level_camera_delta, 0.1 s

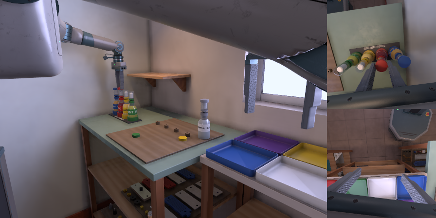R 242 122 441, 0 100 0, -43 0 90, 128. L -295 168 1390, 0 100 0, -61 0 79, 38. Base. Camera 374, -1 23 97, 100 3 0

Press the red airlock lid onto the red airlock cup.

R500500500500500500500 L500497501500500500497 B500500500
